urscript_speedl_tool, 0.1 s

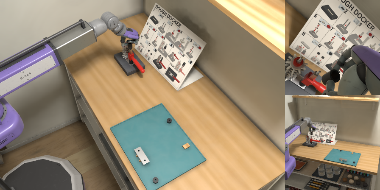R -63 989 1136, -2 100 -2, 87 2 50, 4, tips 18 30 104, 18 65 105, 7 33 76, -8 29 69, -17 31 61. Base. Camera 1172, 0 78 63, 100 0 0

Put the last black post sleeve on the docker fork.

speedl(in_tool([0.048, 0.038, 0.014, 0.00, 0.00, 0.00]), a=5)
rq_move(255)
set_thumb([0.000, 0.000, 0.000])
set_index([0.000, 0.000, 0.000])
set_middle([0.000, 0.000, 0.000])
set_ring([0.000, 0.000, 0.000])
set_little([0.000, 0.000, 0.000])
set_base([0.000, 0.000, 0.00])
